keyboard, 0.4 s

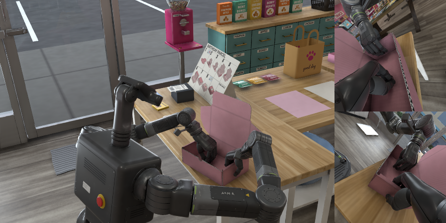R 228 945 1282, 0 100 0, -64 0 77, 7, tips 16 40 121, 20 62 124, 4 63 124, -12 65 121, -28 63 109. L 122 962 1399, 1 100 -1, -81 1 59, 0, tips 13 -46 122, 21 -48 125, 5 -49 125, -12 -51 122, -28 -53 109. Base. Camera 1738, -2 45 89, 100 5 0

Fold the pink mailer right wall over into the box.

R> d2 r1 s1 x7 thumb 0 3 -1 index 1 -3 -1 middle 0 -3 -1 ring 0 -4 -1 little 1 -1 0
